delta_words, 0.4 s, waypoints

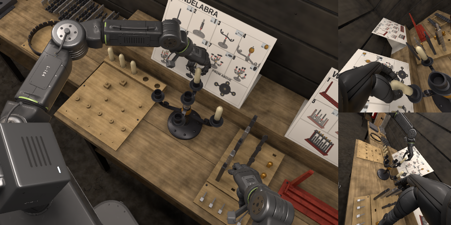R 190 866 220, 0 100 0, -18 0 98, 81, tips 13 -10 103, 18 89 104, 3 89 105, -11 90 102, -24 88 86. L 109 927 646, 3 100 4, -100 3 8, 16, tips 13 -24 104, 20 -54 106, 4 -52 105, -9 -36 47, -18 -35 43. Base. Camera 1190, 1 89 46, 100 -1 0

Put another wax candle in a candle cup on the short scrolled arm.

R right 0 L left 2 up 20 tipaway 0 open 7t500504500i500496500m500496500r500500500l501501501
